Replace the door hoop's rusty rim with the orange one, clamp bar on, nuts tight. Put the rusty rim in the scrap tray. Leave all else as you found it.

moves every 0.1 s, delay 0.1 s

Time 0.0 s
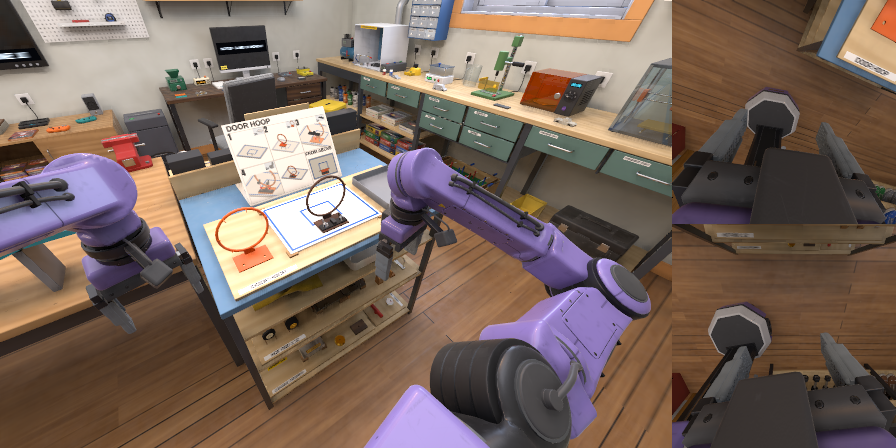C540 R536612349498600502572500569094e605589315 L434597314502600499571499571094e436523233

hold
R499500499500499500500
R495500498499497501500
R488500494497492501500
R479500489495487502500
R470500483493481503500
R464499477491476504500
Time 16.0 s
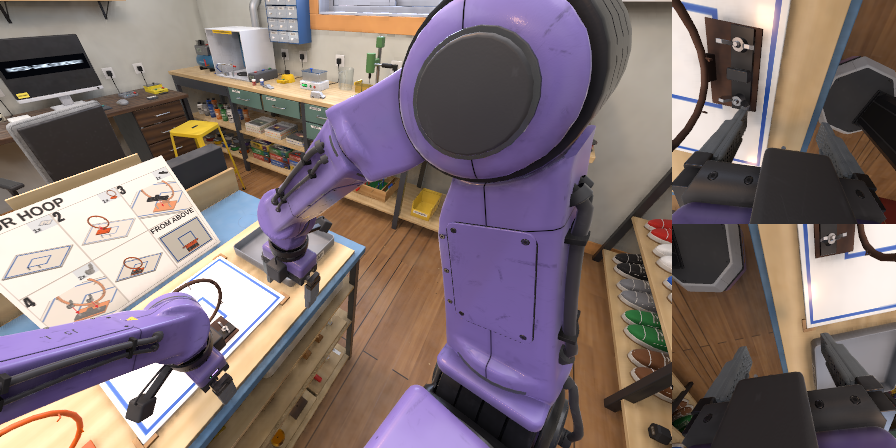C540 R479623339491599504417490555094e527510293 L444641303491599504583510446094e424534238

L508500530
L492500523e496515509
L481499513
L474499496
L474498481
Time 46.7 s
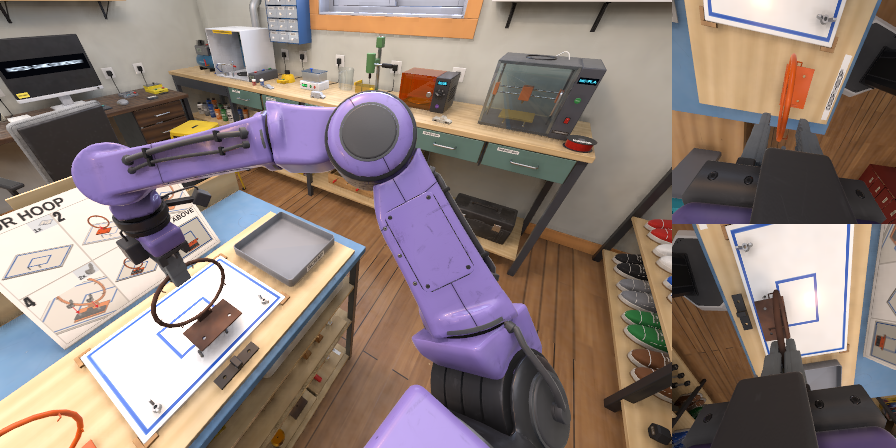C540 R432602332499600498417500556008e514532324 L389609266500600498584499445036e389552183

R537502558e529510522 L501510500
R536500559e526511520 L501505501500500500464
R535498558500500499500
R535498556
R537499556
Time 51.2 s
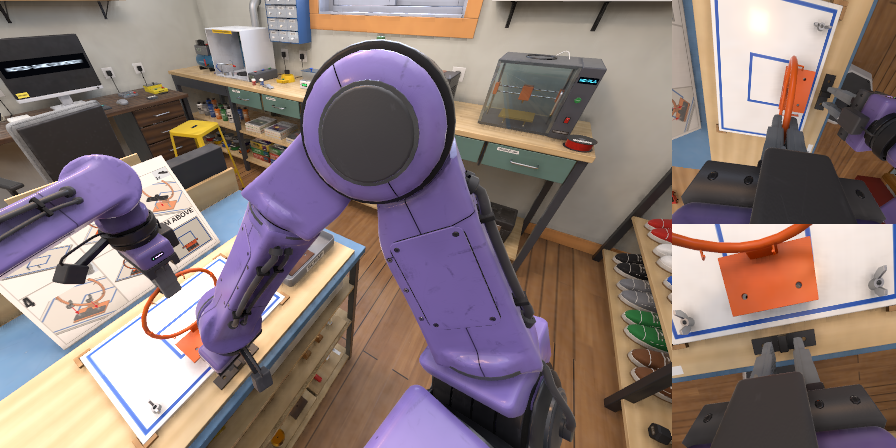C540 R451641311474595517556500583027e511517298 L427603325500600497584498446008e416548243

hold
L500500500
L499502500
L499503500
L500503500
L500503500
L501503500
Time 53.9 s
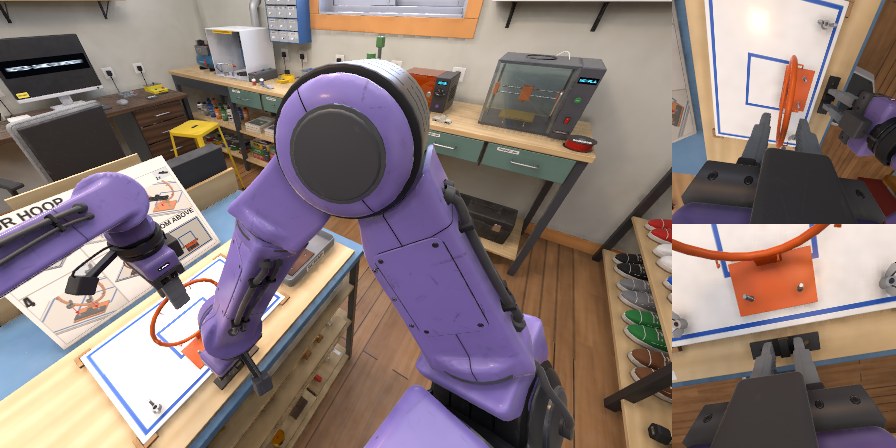C540 R451646311474595517556500583027e506519296 L427608325500600497584498446036e415550243

L502479479500489500500
L501490466500482500500e483479470
L500502452501472501500e476475456
L499510443503464501488e476473448
L497520448506457502500e482475450
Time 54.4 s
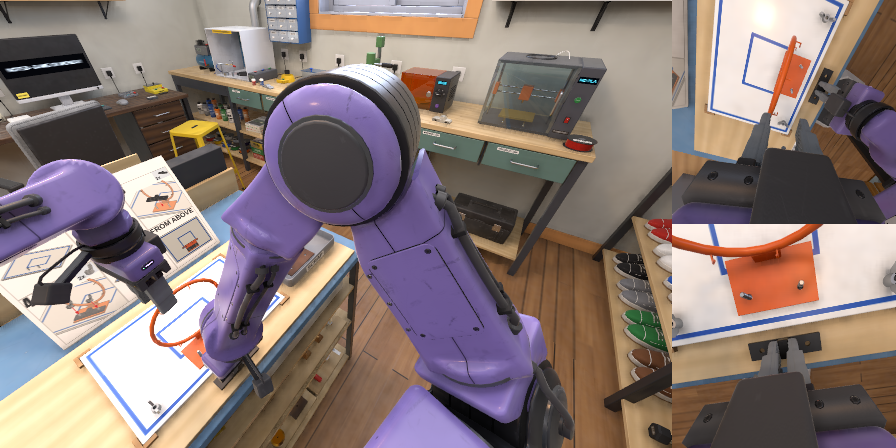C540 R451647311474595517556500583013e505520296 L427600315500600498593499464036e410541233

L495529458508454502500e490480459
R500500500 L494534468510454503500e498482469
L493536472510454503500e505481477
L494535474511454504500e512479484
L494535474511454504500e519478492
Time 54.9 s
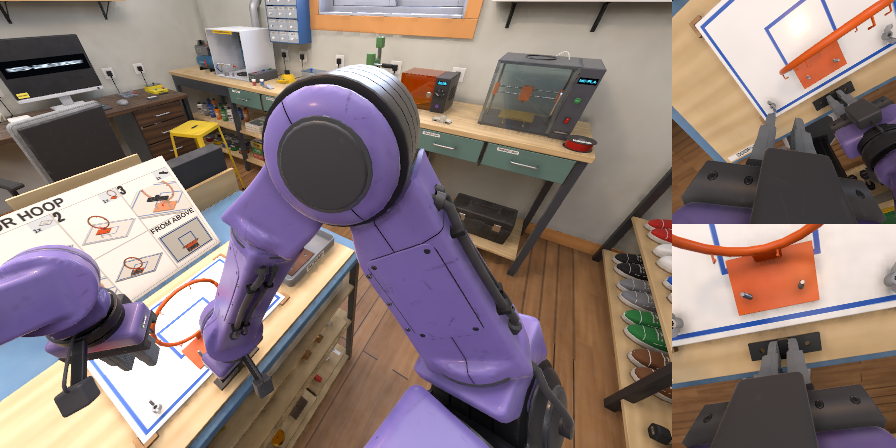C540 R451647311474595517556500583013e505520296 L426613297493599510595504531024e406531215

L493538478510457504500e524481503
L491541484509462503500e526486515
L490542495507473502500e519497524
L490540504504485501500e510507528
L491531507e502512523
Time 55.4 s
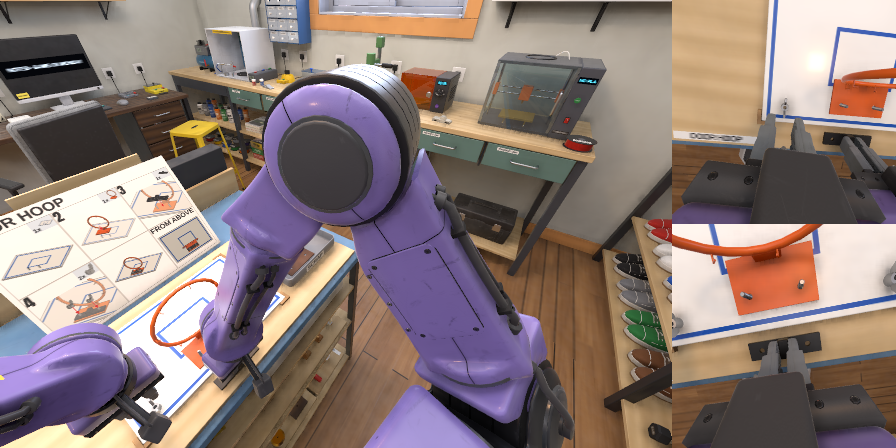C540 R451647311474595517556500583013e505520296 L422630289479597516559499581024e415524218

L493521507e499510516
Re500500502 L496510504e499506508
L499504502e500503503
Le500501501
L500500500
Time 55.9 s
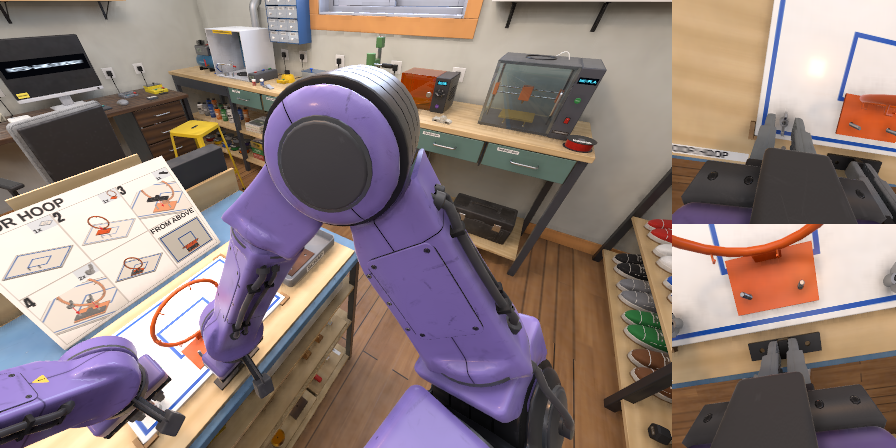C540 R451647311474595517556500583013e505520296 L420639291478596516555499583024e416528225

hold
R500499500 L500500500500499500500
R500492500 L501501500500496500500
R499484500 L502503501500492501500
R499475500 L502506501500489501500
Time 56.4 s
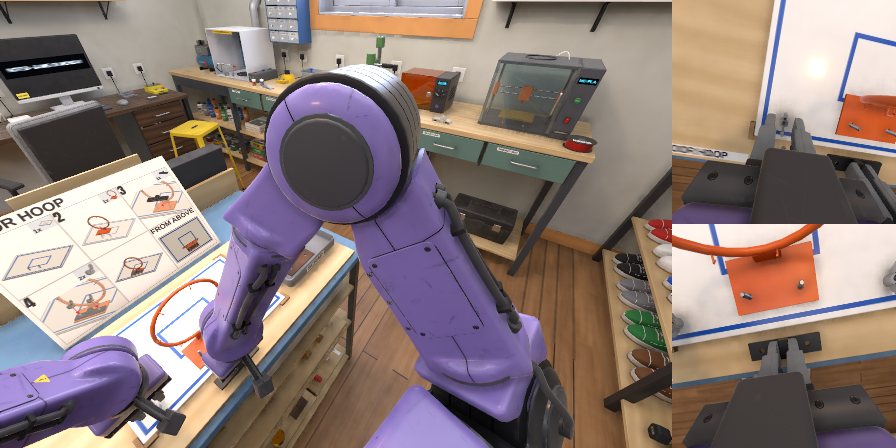C540 R451646311474595517556500583013e506520297 L420640292478596516554498584024e416528225

R497471502 L502508501500489500500
R489477508 L501509500500492500500
R479486515 L501509500e501505506
R471495520 Le499504504
R469499521 L500504500500500500476
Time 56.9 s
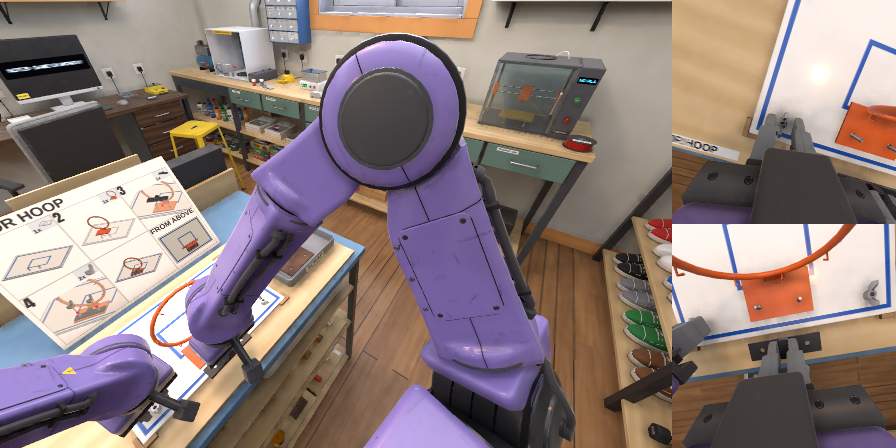C540 R447636314474595517556500583013e513518303 L420643292475596513542499591024e420529230

R473501518e488515516
R480502513e490513512
R488502508e494509507
R493502505e496505503
Re498502501
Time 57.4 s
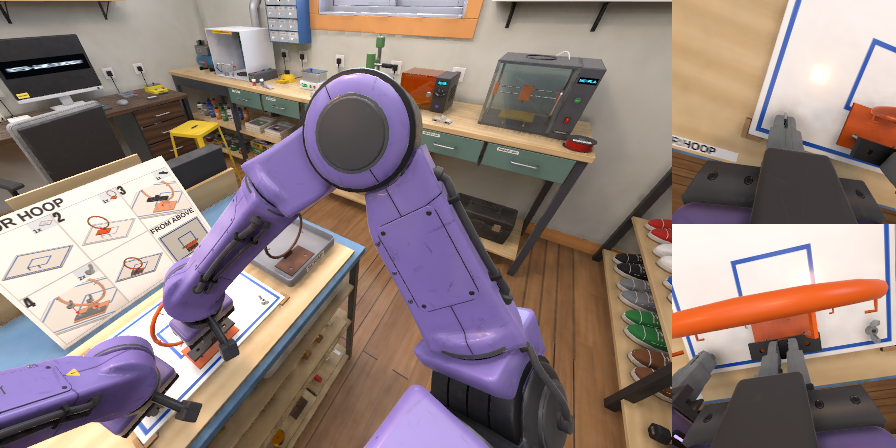C540 R436637321474595517556500583013e510524310 L420644292475596513542499591003e420529230

hold
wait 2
R500500500
R500501500
R500502500
R500502499
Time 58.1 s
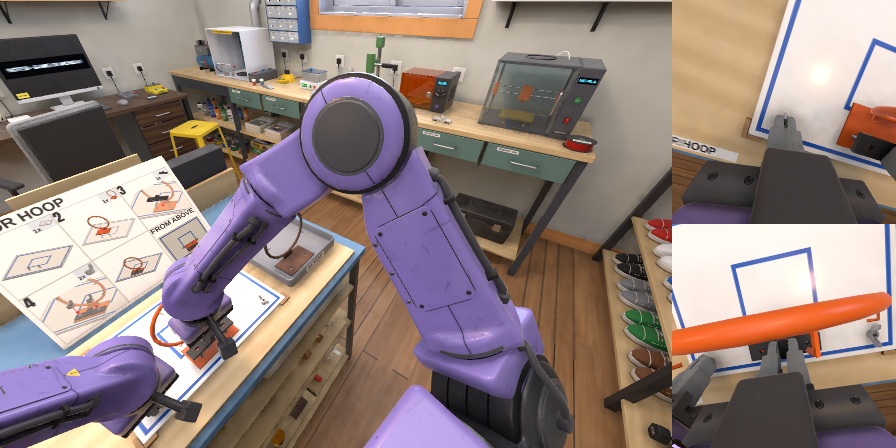C540 R436637321474595517556500583013e509524311 L421644292475596513542499591003e420529230

R500502499
R500503500
R500504500
R499505500
R499506500
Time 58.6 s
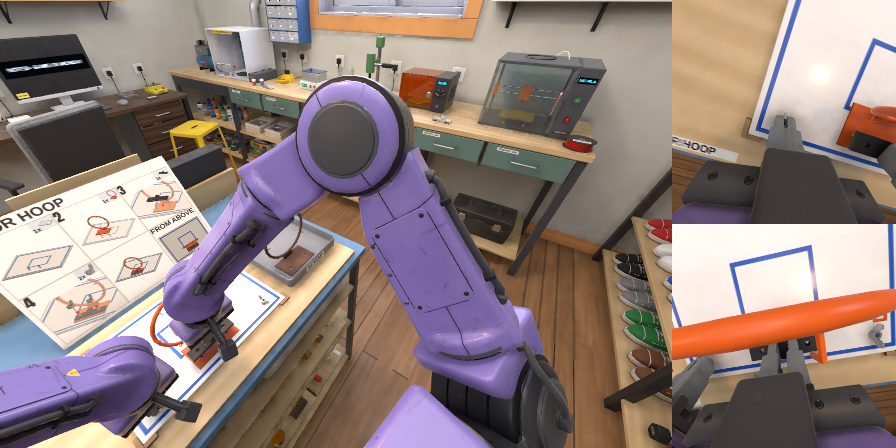C540 R436639321474595517556500583013e508525310 L421644292475596513542499591003e420529230

R500506500
R500506500
R500507500
R500507500
R500507500
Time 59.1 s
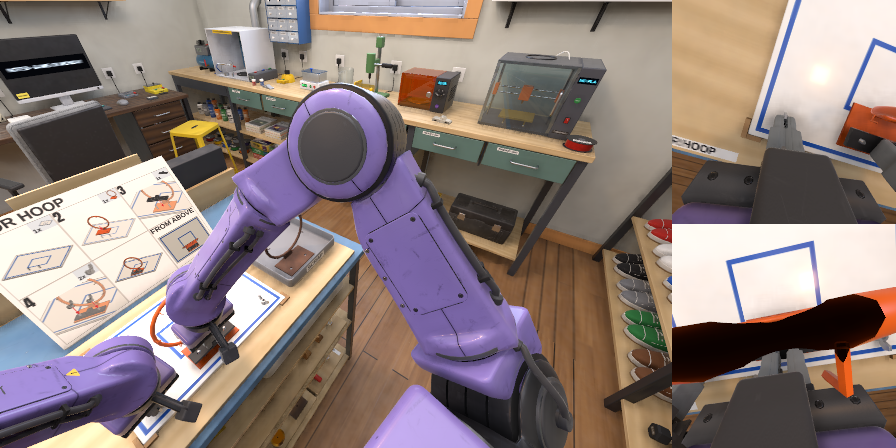C540 R435642321474595517556500583013e506526310 L421644292475596513542499591003e420529230

R500506500
hold
hold
hold
R500499500500500500514
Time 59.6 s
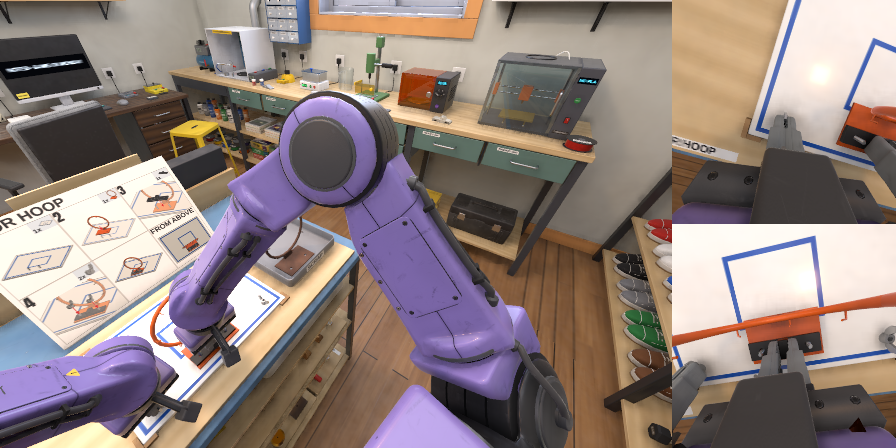C540 R435644321474595517556500583013e504527310 L421644292475596513542499591003e420529230

R501497499
R502491499
R504486501500500500497 L500499500
R508485506 L500491500
R513488514 L501482501
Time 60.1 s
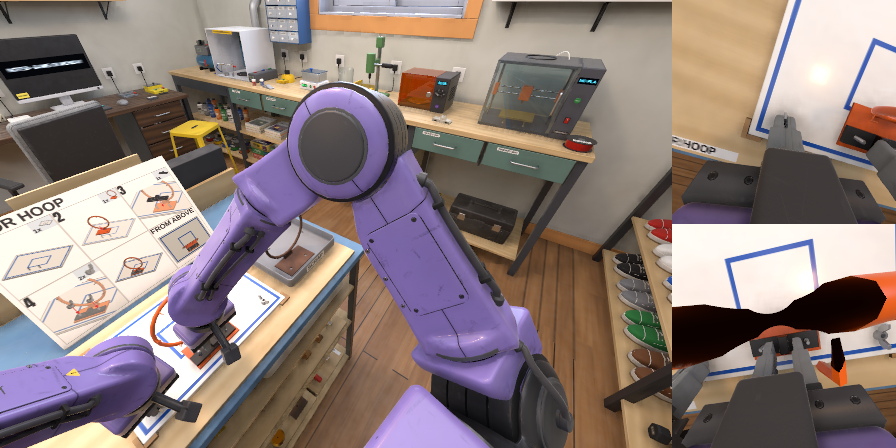C540 R436640321474595517556500583024e506525310 L421643292475596513542499591003e420529230

R522494526e524497517 L503477507500499500500
R530498537e530499524 L507478515500497500500
R536499544e536501527 L514485528500495500500
R537500546e538503526 L519492539500494500500
R534502541e534505522 L522497543500494500500
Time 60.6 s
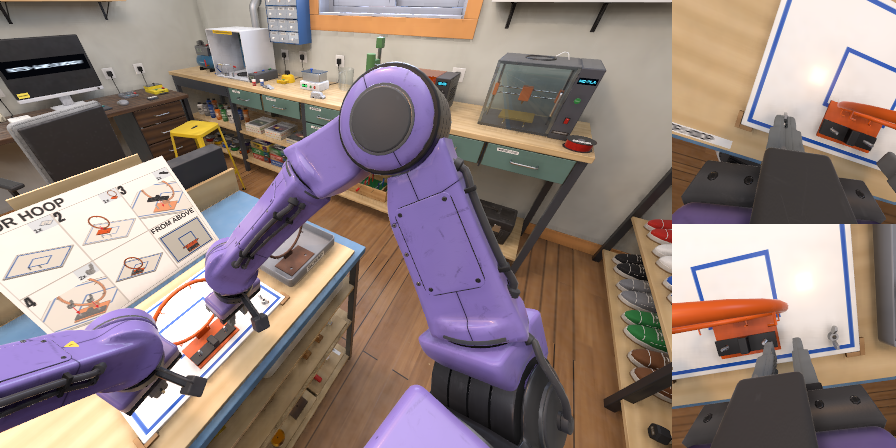C540 R448638335474595517556501583024e518524318 L424635298475596512538499592003e422527229

R528504533e527506518 L521497542500495501500
R520505523 L517499534501496501500
R512506515 L513502525501497500500
R506504508 L508503515
R502502503 L504503509
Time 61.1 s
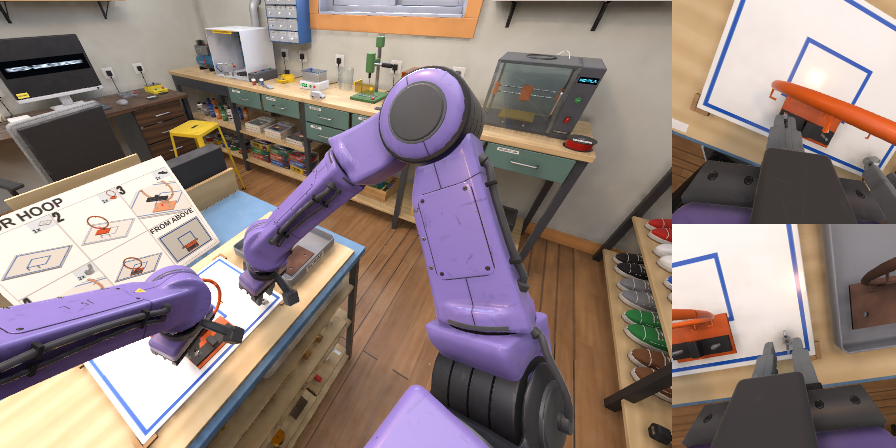C540 R458640347474595517556501583024e529526325 L431635314474596510532499595003e429534241

hold
hold
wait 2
L500502500
L500503500
L500504500
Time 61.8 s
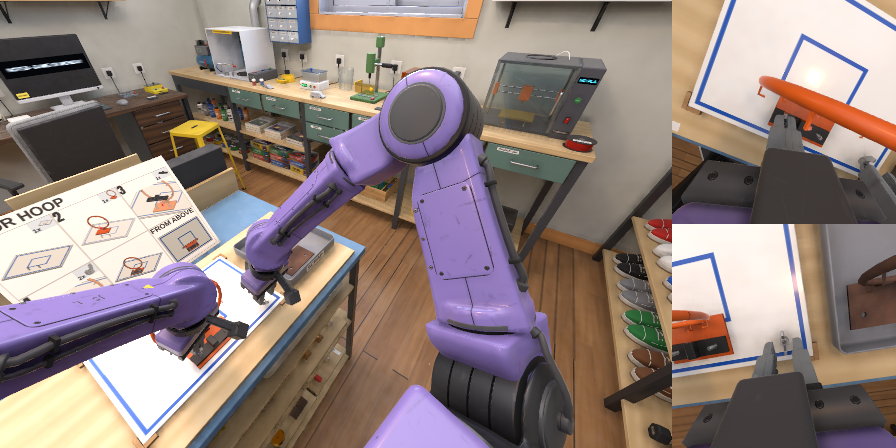C540 R458640348474595517556500583024e529527326 L432636315474596510532499595003e430535243

L500503500
L500503500
L500503500
L500504500
L500505500
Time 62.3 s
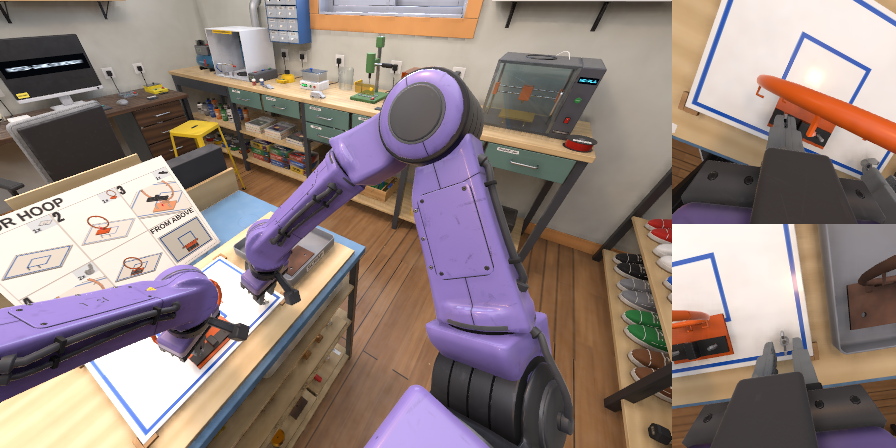C540 R458640348474595517556500583024e529527326 L432637315474596510532499595003e430536244

L500506500
L500507500
L500506500500504500500e495504501
L500505500500511500500e490503498
L501503501500517500500e487502495
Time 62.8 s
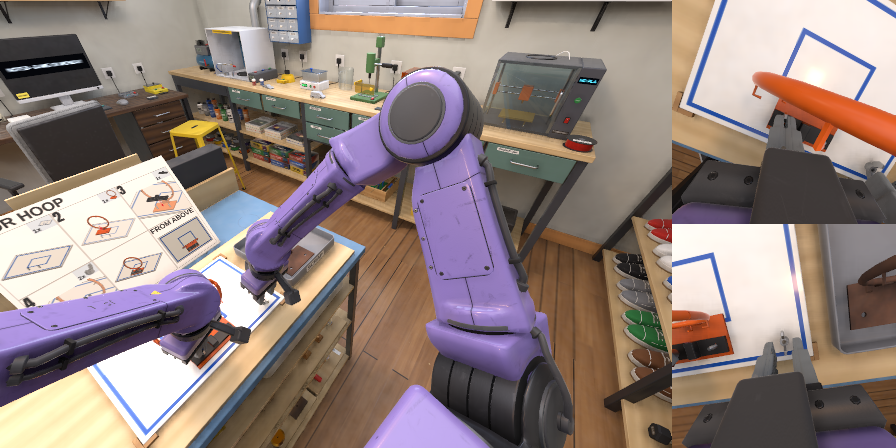C540 R458640348474595517556500583024e529527326 L432640316474596510533499594003e430537245

L501503501500521500500
L501503501500522500500
L501503501499522500500
L501503501499521500500
L501503501499521500500e482506493
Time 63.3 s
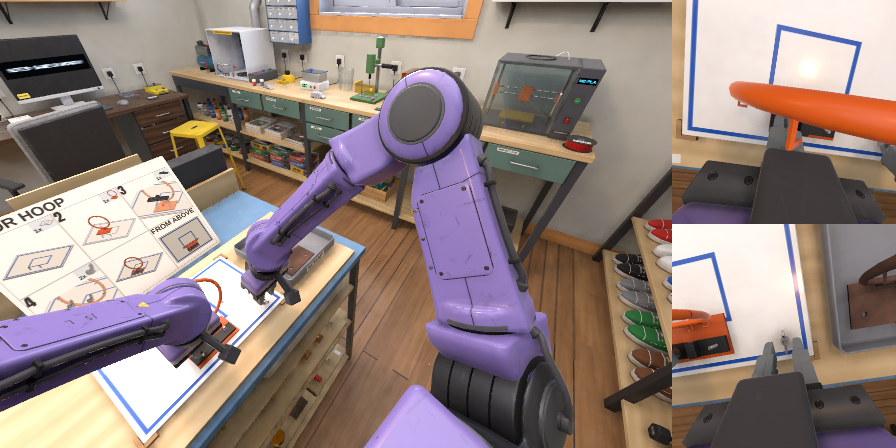C540 R458640348474595517556500583024e529527326 L432640316478596518559499581003e424538242

L501501500500517500500
L501499500
L501498500
hold
L501498500500501500500
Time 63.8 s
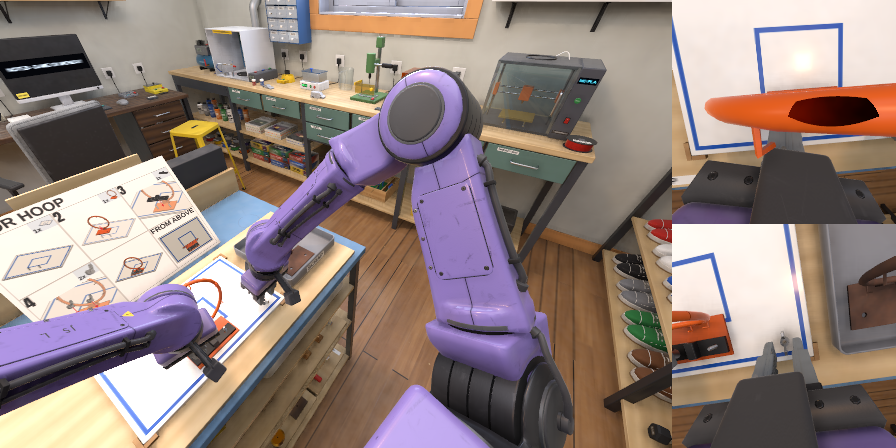C540 R458640348474595517556500583024e529527325 L432640315482596522574499567003e420539239

hold
R500500500
L501498500500500500521
R500503500500499500500 L501497500
R499508500
R498511500500498500500 L502495498499501500500
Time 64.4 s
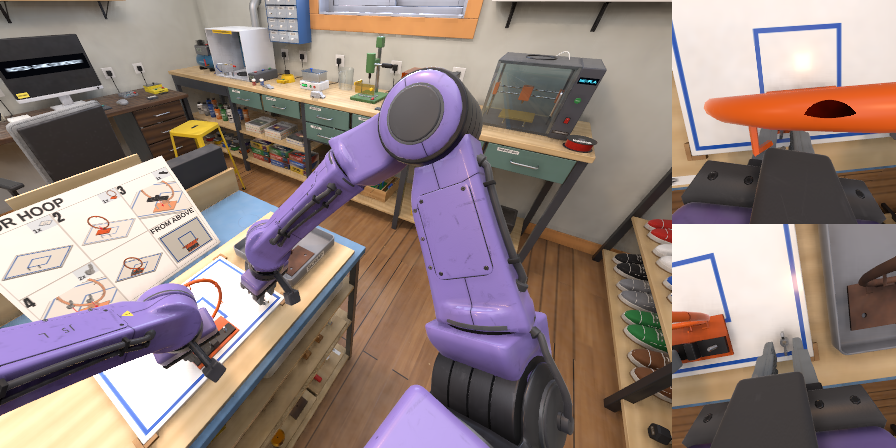C540 R458641348474595517556500583024e529527326 L433640315482596522575499567024e419538239

R498512501 L504491496499503500540
R498508501 L509488495496509501540
R500505500500500500476 L515490493493518502540
R500502500 L522493491489528504500e495506501
L527495488486536504500e495510504
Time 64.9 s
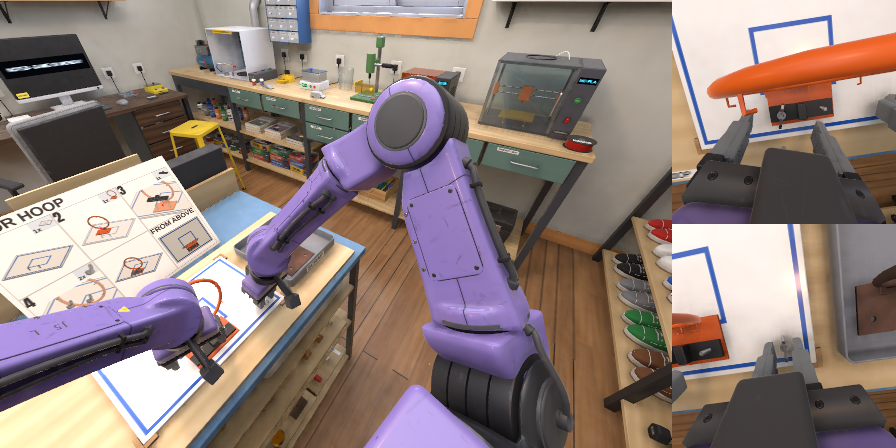C540 R457645348474595517555500584019e526529327 L435636314483596520581502559093e419537238

L527497490485542504500e494513505
L523499493486544503500e491516505
L516502497488545502500e489520506
L511504500489544500500e486523505
L508505501491540499500e488522504
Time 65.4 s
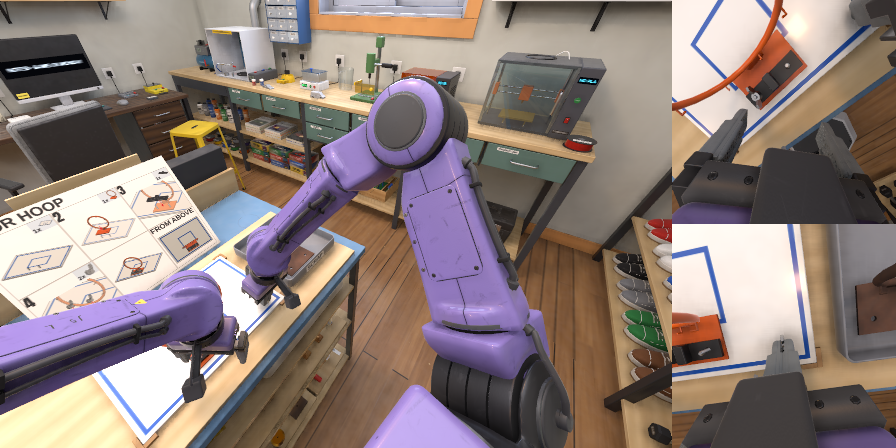C540 R457645348474595517555501584003e526529327 L445634310486599509599514498094e416543239

L507504501493535499500e490520504
L505503501495527499500
L503502500496519500500
L502502500497511500500
L501501500499505500500
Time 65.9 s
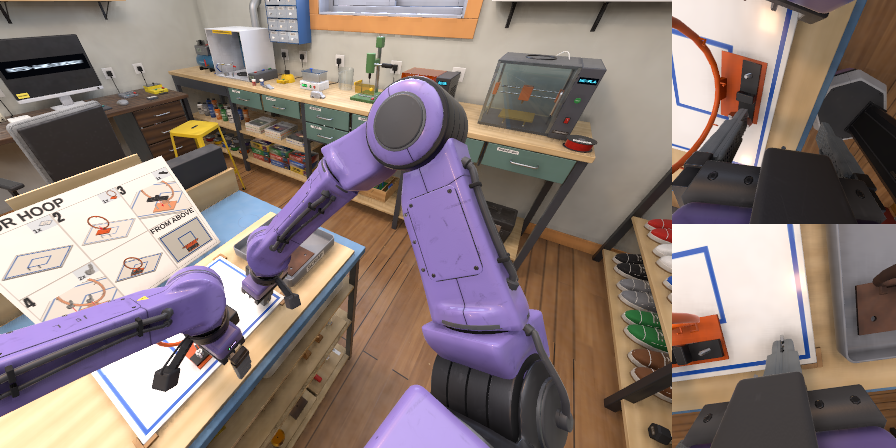C540 R457645348474595517555500584003e526529327 L448636310491599504586510449094e412551241

hold
hold
L500501500
L499504501
L499509501
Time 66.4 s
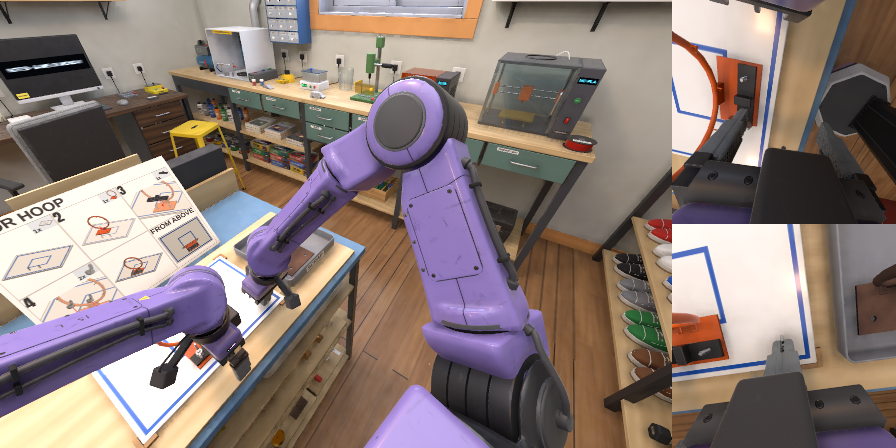C540 R457645348474595517555500584003e526529327 L448636310491600504583510446094e411551241

L499511500
L500511498
L499507493
L496504487
L490501479e486496485
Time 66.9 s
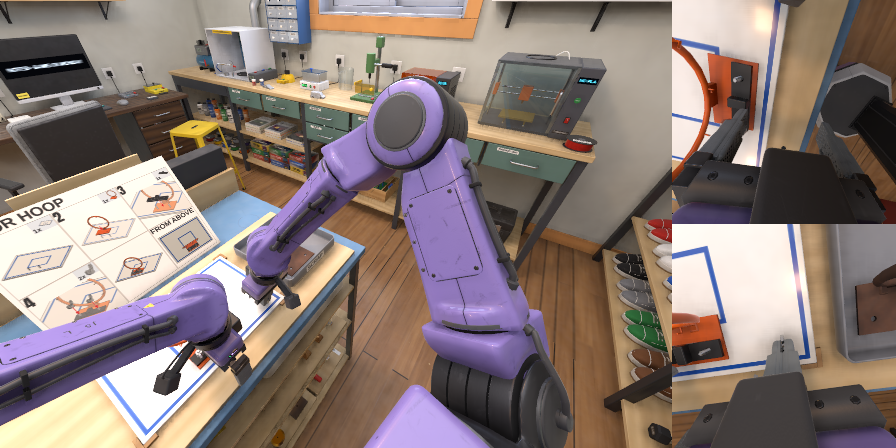C540 R457645348474595517555501584003e526529327 L448640309491600504583510446094e411553242

L484501475e482496480
L477500482e482499481
L474500495
L480499511
L490499523
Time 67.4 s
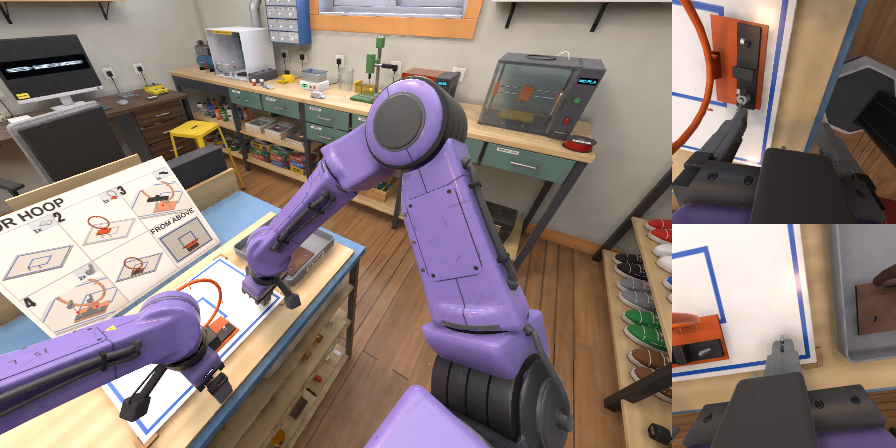C540 R457645348474595517555500584003e526529327 L440641302491600504583510445094e405552235

L505499531
L517500533e521510525
L522501524e519507521
L526503507e513502512
L519500487
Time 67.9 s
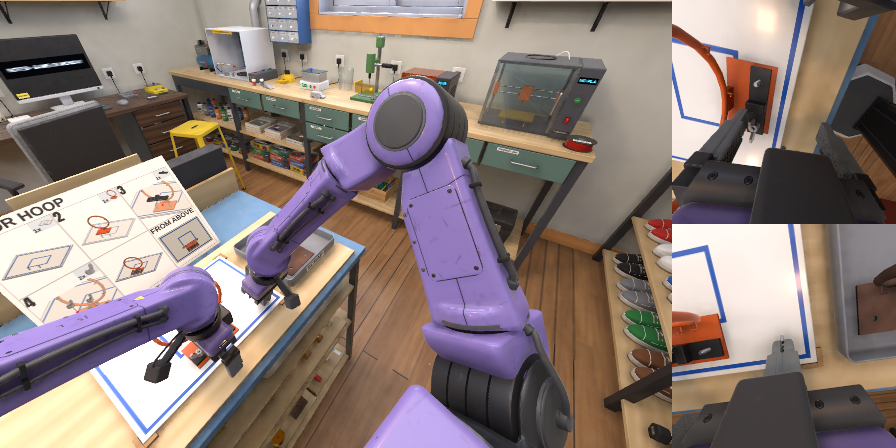C540 R457645348474595516555501584003e526529326 L444641313491600503584509446094e410555242

L510498474
L494499469
L483500470
R500500500500500500500 L475502483e482500482
L474501499e487506490
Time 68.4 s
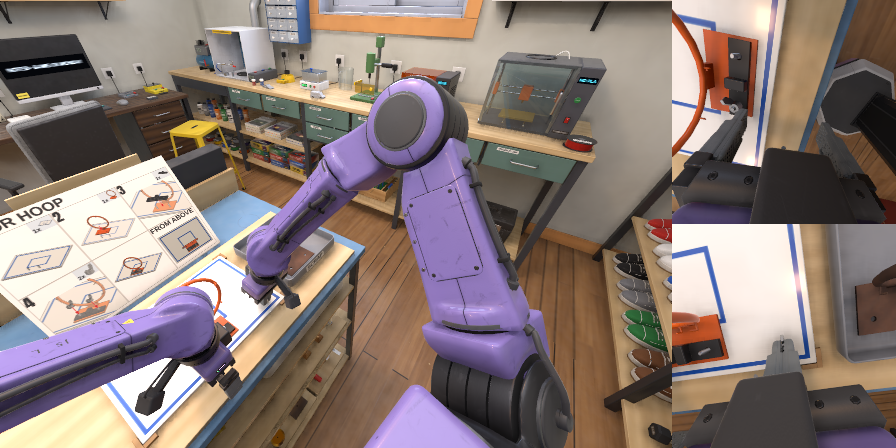C540 R457645348474595517555500584003e526529327 L444640303491599504583510446094e408551237

L483502516e498511504
L495502526e508511515
L508502531e517511523
L519501530e521508524
L525503518e518505519
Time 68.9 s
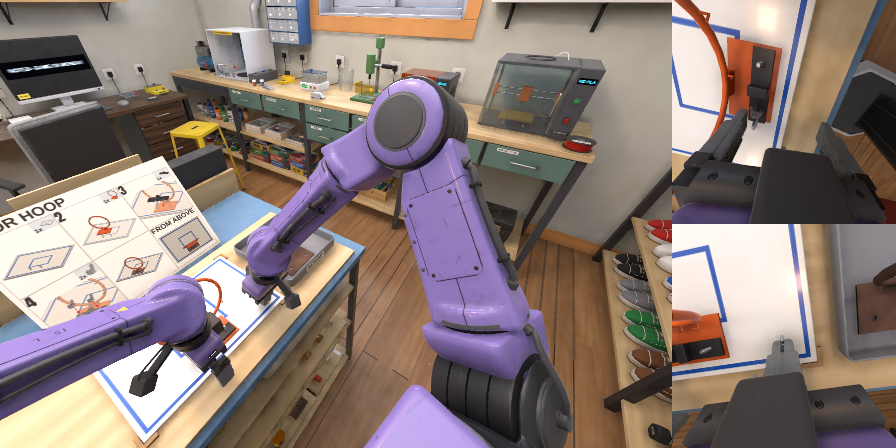C540 R457645349474595517555500584003e526529327 L440641311491600504584510446094e407554239

R500501501 L525501499
L515500480
L502500470
L487500469
L478500474e480495477
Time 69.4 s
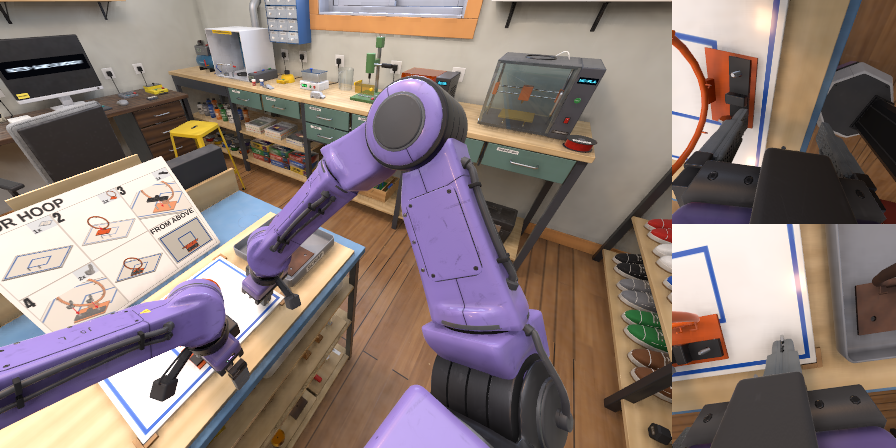C540 R457645348474595517555500584003e525529327 L447641307491599504583510446094e410553241

L474500488e483502483
L476500504e491507494
L488500520e503509508
L502501529e513510519
L517500530e520508524
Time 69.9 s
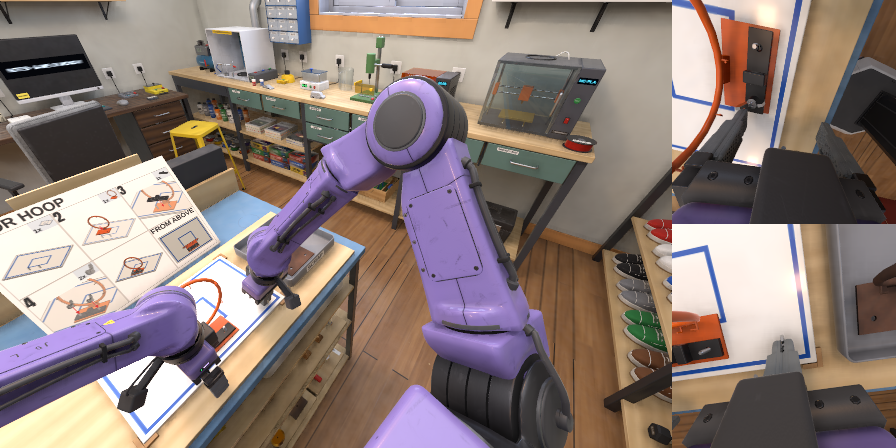C540 R457645348474595517555500584003e526529327 L438641306491600504583509446094e405553236

L525499525e521506523
L527498509
L523499492
L510499477
L495501470
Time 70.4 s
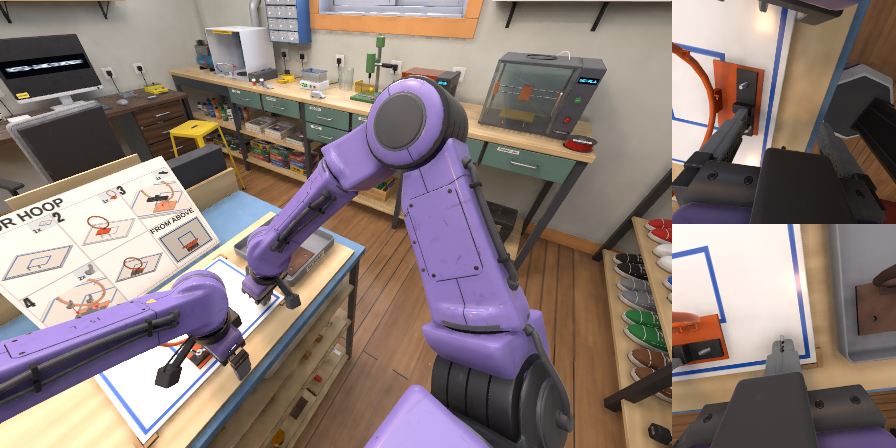C540 R457645348474595517555501584003e526529326 L448641311491600504583510446094e412554243

L482501472e480493477
L475501479e480499479
L474500494e486504487
L478500509e494507497
L492501523e506509512
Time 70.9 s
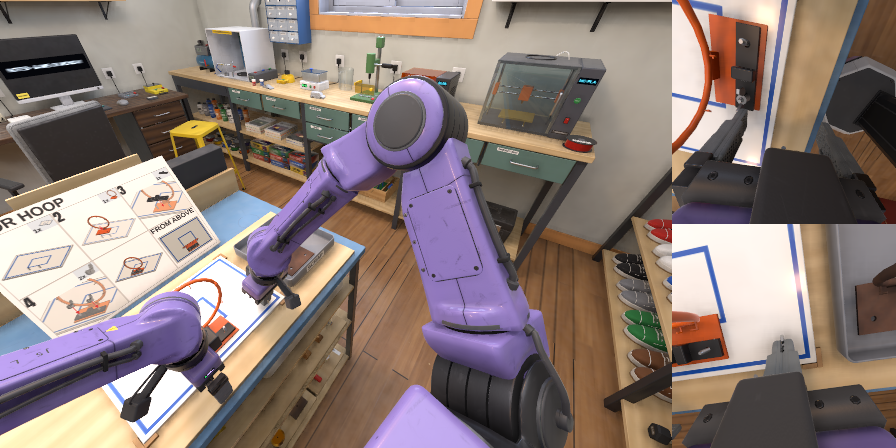C540 R457645348474595517555500584003e526529327 L440641303491600504583510445094e405552235

L507502530e516510522
L519501528e520508524
L525501519
L523500505
L519500494
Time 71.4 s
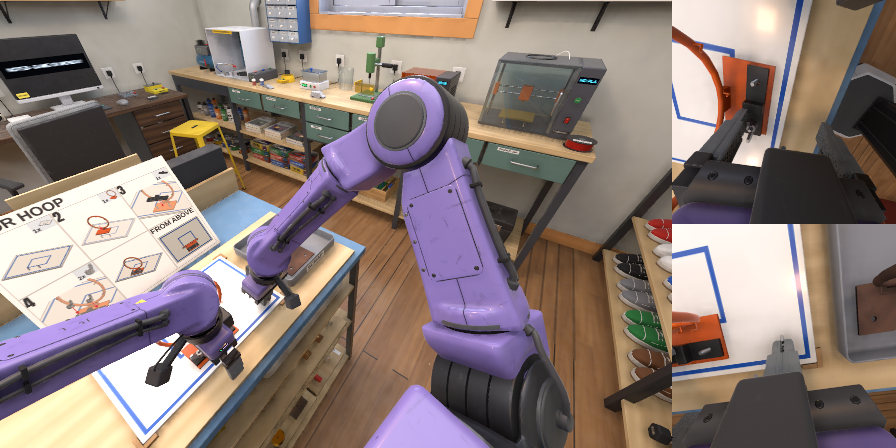C540 R457645348474595517555501584003e526529326 L444642313491600503583509446094e410555242

L512500488
L506499489
hold
hold
L499500498
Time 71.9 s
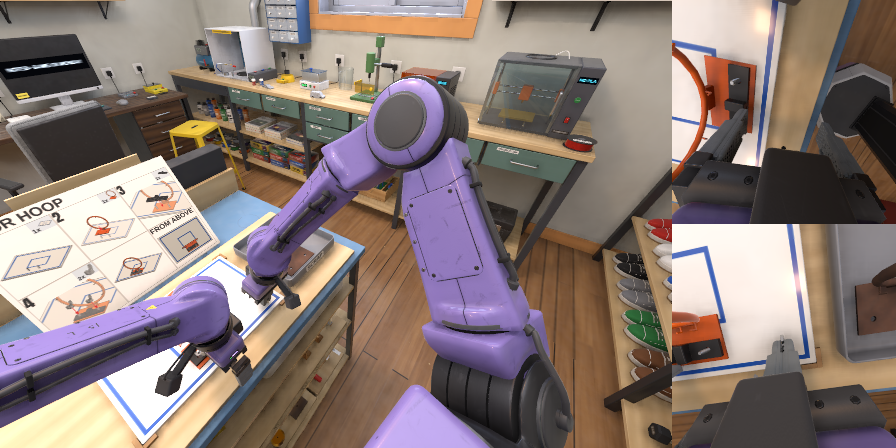C540 R457645348473595517555501584003e526529326 L448642309491600504583510445094e411553242

L499500498
hold
L499499498
L499493499
L500487499500496500460
L498486500502488500460e502489496
L495490500504479501460e503488496
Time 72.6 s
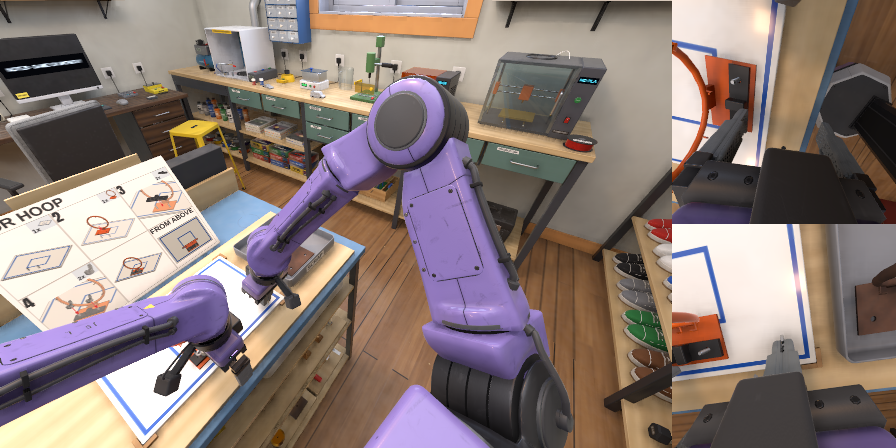C540 R457645348474595517555501584003e526529326 L449640309492600504583509446094e412552241

L492496500506468500460e505486496
L490497501508460500500e509482497
L489497502509455500500e512479497
L488498502509454500500e515479498
L488499502509453500500e517480499
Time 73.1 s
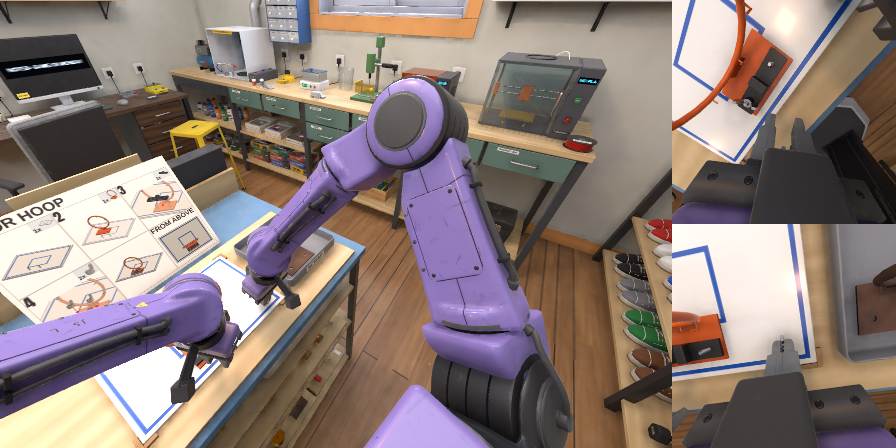C540 R457645348474595517555500584003e526529327 L446637310488599509599513492024e414545240

L487499501509453500500e520481500
L487498501510453500500e521482501
L488497501510453500500e523483501
L489497501510454500500e524485503
L489498502509456500500
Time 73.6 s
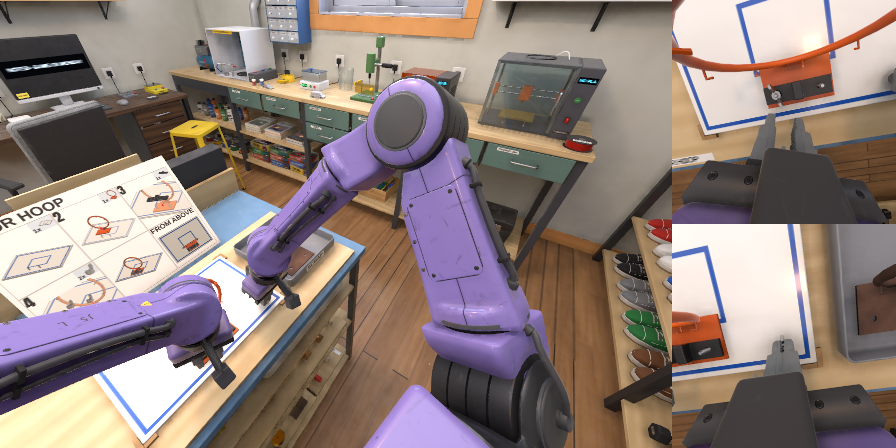C540 R457645348474595517555501584003e526529327 L440636311481597512579508561024e423537240

L487500505508462500500
L485502508506470500500
L485503510504481500500
L487505510
L492504506
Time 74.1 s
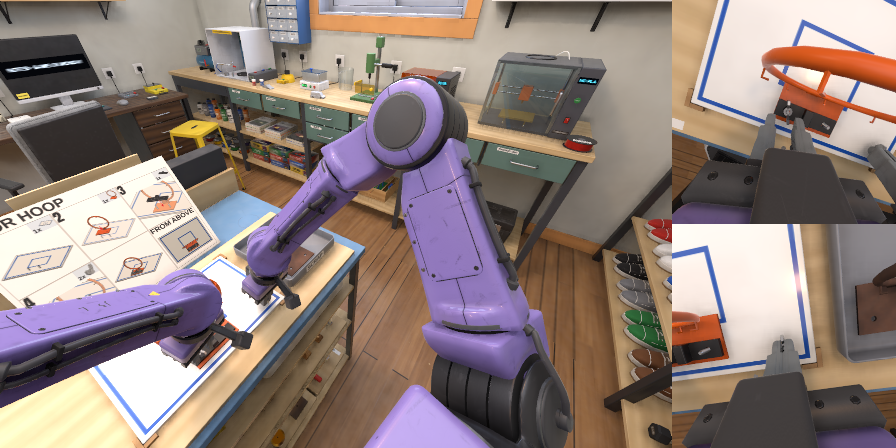C540 R457645348474595517555501584003e526529327 L434637314474596510535499594024e431534243

hold
hold
L500500500500500500500
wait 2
L500503501500497500500
L500506501500494500500
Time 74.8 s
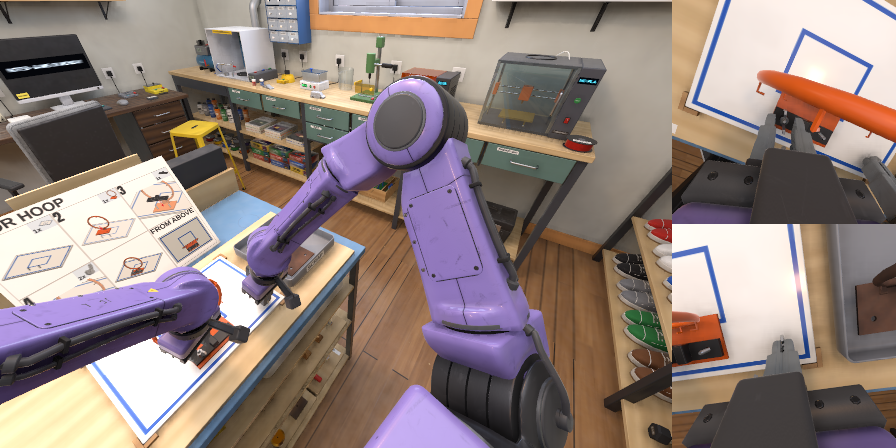C540 R457645348474595517555500584003e526529327 L432638315474596510533499594024e431536244

L500508500500492500500e502506505
L500508499500493500500
L500505500
L499502500500498500500
L499502501
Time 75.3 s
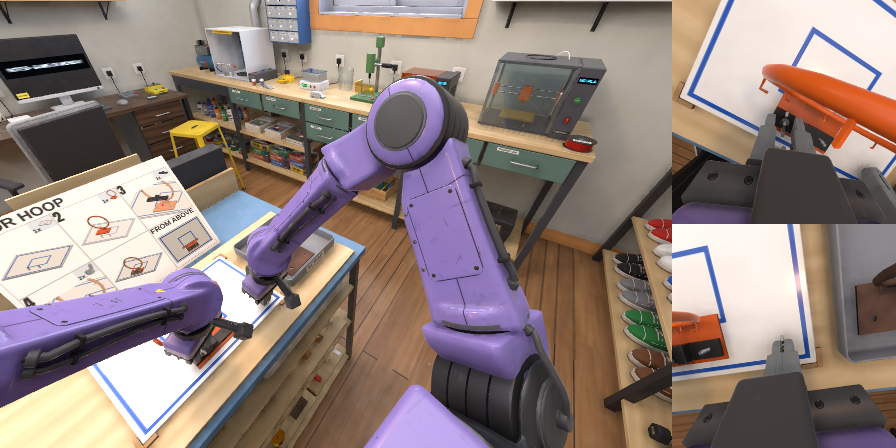C540 R457645348474595517555500584003e526529327 L432640315474596508524499597023e432537246

hold
hold
L499502501500500500477
hold
hold
hold
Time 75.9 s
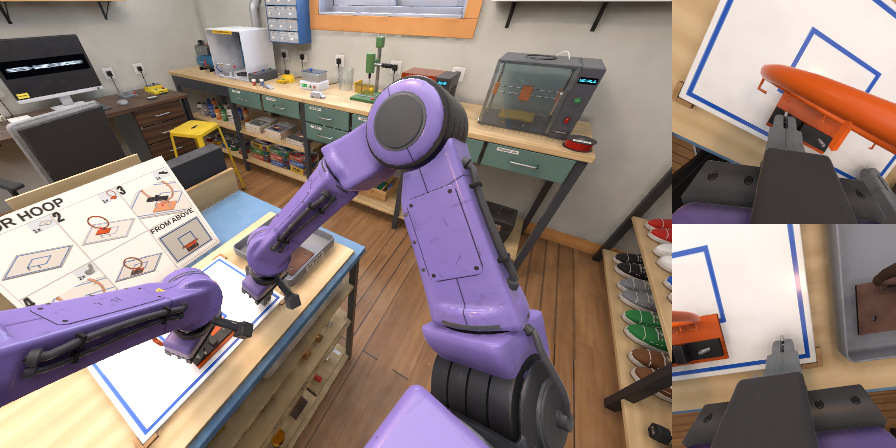C540 R457645348474595517555501584003e526529327 L432640316474596508524499597003e432538246

L499502500500501500500
L499502500500507500500
L499502500500514500500
L499502500500520500500
L499502500500522500500
L499502500499522500500e483502493
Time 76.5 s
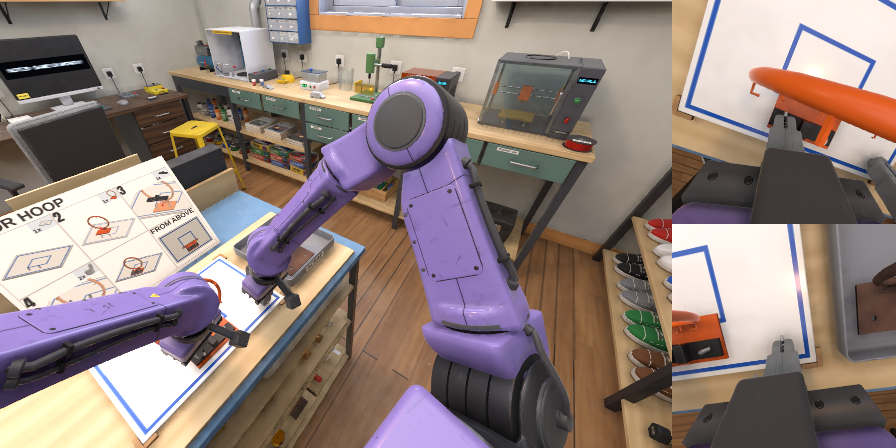C540 R457645348474595517555500584003e526529327 L432640316475596512539498592003e430537245

L500502500499523500500
L500502500499523500500
L500502501500523500500
L500502501499523500500
L500502501499523500500
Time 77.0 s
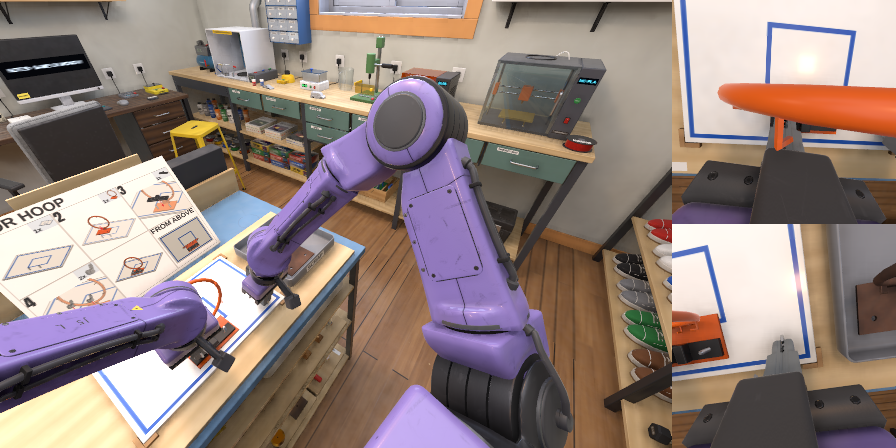C540 R457645348474595517555500584003e526529327 L432640315480596519566498575003e424537241

L500502501500523500500e479508491
L499502501500523500500
L499502501500524500500
L499502501499524501500
L499502502498524503500
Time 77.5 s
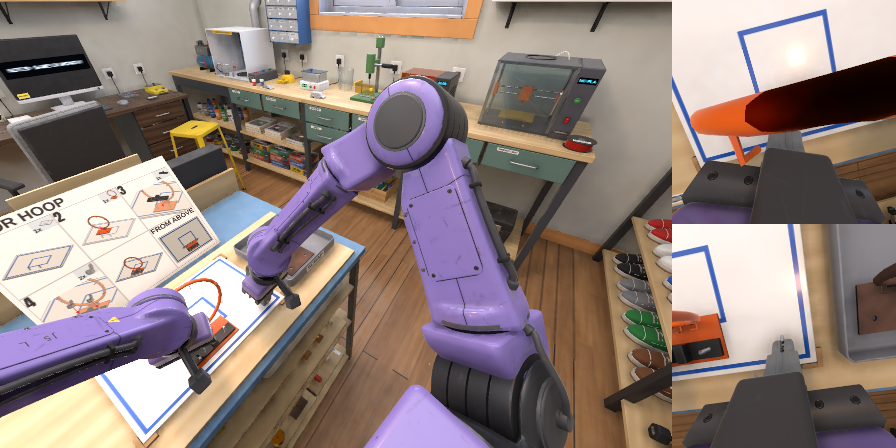C540 R457645348474595517555500584003e526529327 L432640315488596525587498550003e416540237

L499502502497523505500
L499502502498517504500
hold
hold
hold
